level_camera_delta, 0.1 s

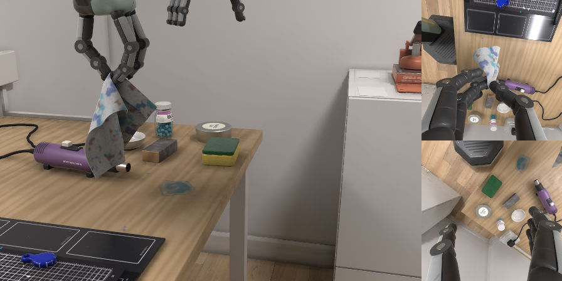R -4 76 1061, 0 100 0, -86 0 -50, 126, tips 0 -75 145, 23 74 147, 0 74 147, -23 74 147. L -160 139 793, 0 100 0, -97 0 23, 0, tips 0 5 143, 23 -25 146, 0 -11 148, -23 -24 146. Camera 366, 0 31 95, 100 1 0

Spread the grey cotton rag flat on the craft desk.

R500500500500500500500 L500500500t500483490i500500500m500516494r500500500
